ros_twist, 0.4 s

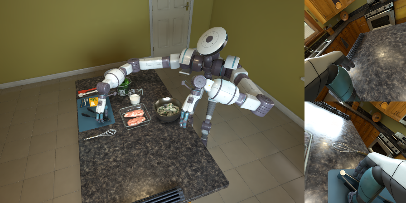R 824 -632 29, -1 0 -100, 99 15 -1, 50, tips 21 22 153, 30 93 155, 6 93 154. L 744 28 237, 0 0 -100, -100 0 0, 119, tips 22 14 152, 30 -130 154, 6 -130 154. Camera 1636 254 1156, -67 -36 -65, -45 89 -3

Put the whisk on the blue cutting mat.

right_twist: {linear: {x: 0.041, y: 0.012, z: 0.156}, angular: {x: -0.08, y: -0.04, z: 0.13}}
right_gripper: {position: 0.048}
right_thumb: {thumb_x: 0.000, thumb_y: 0.003, thumb_z: 0.000}
right_index: {index_x: 0.000, index_y: -0.002, index_z: 0.000}
right_middle: {middle_x: 0.002, middle_y: 0.000, middle_z: 0.000}
left_twist: {linear: {x: 0.000, y: 0.000, z: 0.000}, angular: {x: 0.00, y: 0.00, z: 0.00}}
left_gripper: {position: 0.119}
left_thumb: {thumb_x: 0.000, thumb_y: 0.000, thumb_z: 0.000}
left_index: {index_x: 0.000, index_y: 0.000, index_z: 0.000}
left_middle: {middle_x: 0.000, middle_y: 0.000, middle_z: 0.000}
